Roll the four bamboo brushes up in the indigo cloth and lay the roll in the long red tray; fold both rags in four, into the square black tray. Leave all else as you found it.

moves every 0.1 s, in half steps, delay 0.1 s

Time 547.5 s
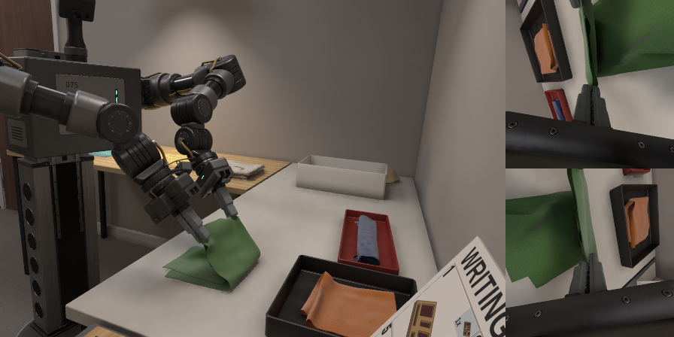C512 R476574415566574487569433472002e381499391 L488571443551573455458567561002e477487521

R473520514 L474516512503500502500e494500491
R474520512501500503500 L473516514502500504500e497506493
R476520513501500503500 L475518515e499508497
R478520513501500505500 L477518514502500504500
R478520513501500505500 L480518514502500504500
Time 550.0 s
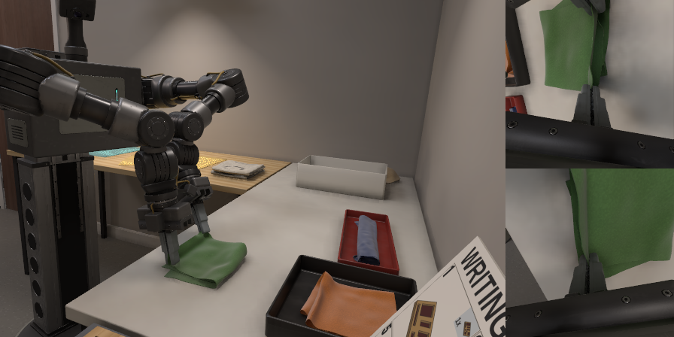C512 R458593424510599495592489463007e398499406 L472585451537580453445559558002e480495523

R492506502510500527500
R493502503510500522512
R492502505507500516500
R492504505504500512508 L500500500
R491504504
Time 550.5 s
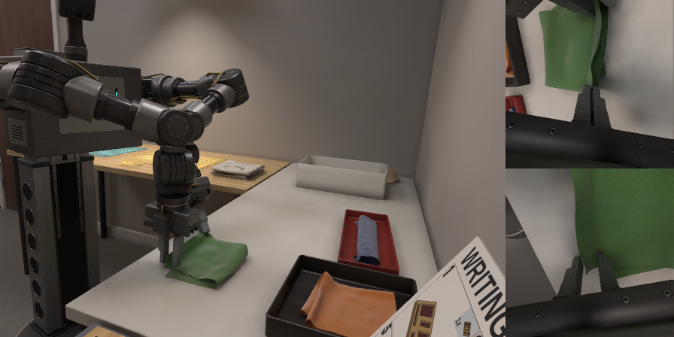C512 R456593425495600502592505462030e404500414 L472585451537580453445559558002e480495524

R491506504501500503507
R489506503499500497500
R489506503497500493500
R493506500496500491500
R496506500495500490500
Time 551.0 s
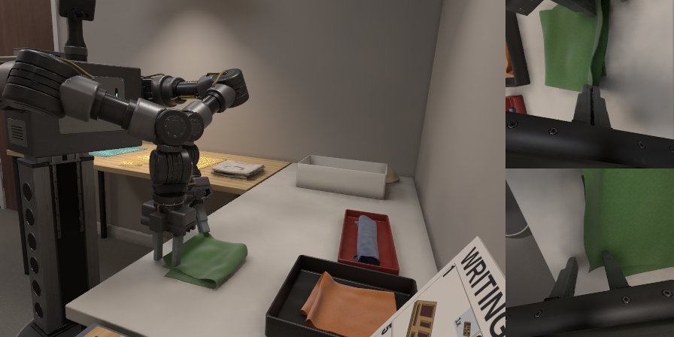C512 R454593425498600500593501462037e401500410 L472585451537580453445559558002e480495524

hold
R497504501499500497500
hold
hold
hold
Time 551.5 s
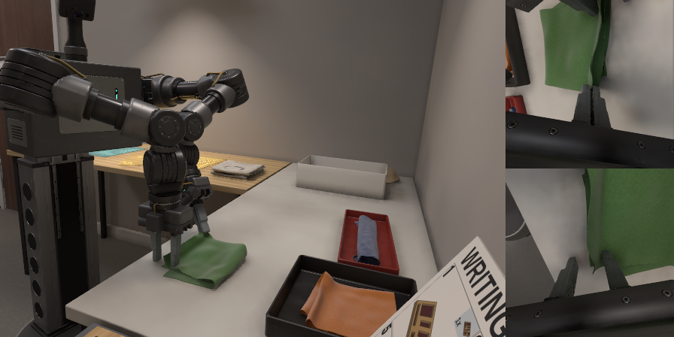C512 R454593425502600499592498462037e400500408 L472585451537580453445559558002e480495524

hold
hold
L498500499
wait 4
R500506500497500493500e494496494
R500506500494500487500
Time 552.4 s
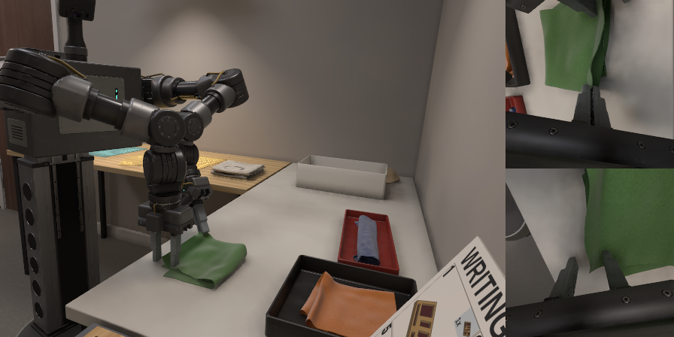C512 R454593425503600498592496462037e399499408 L472585450537580453445559558002e480495523

hold
R500504500500500496496
R503504499499500497500
R503504499499500497491
R504504498
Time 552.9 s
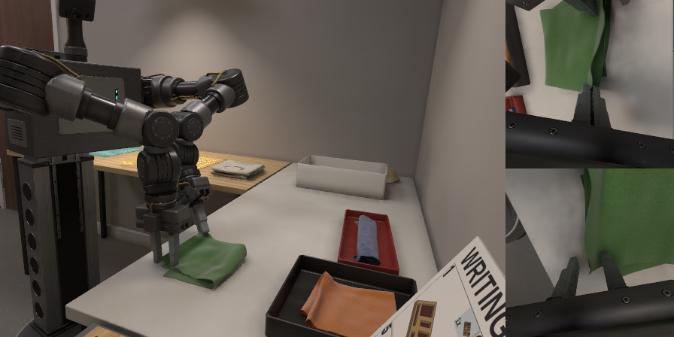C512 R455593425509600496592490462028e398499406 L471585450537580453445559558002e480495523

R504504498499500497495
R505504496498500496500
R505504496498500496495
R507504497499500495500
R505504499499500495496
